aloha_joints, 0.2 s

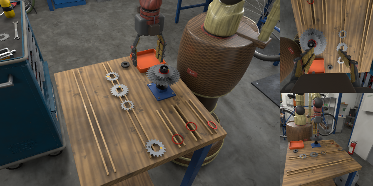R joints 7 0 33 105 1 42 -76, 493 -55 174, 0 1 -100, 93 -37 -1, 92. Torso joints 255. Base. Camera 1000 391 668, -51 -48 -71, -71 71 3
[0.126, 0.007, 0.574, 1.833, 0.015, 0.730, -1.329, 0.69, 0.255, 0.000, 0.000, 0.000]

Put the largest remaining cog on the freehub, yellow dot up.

[0.177, 0.119, 0.577, 1.732, 0.004, 0.710, -1.372, 0.70, 0.255, 0.000, 0.000, 0.000]
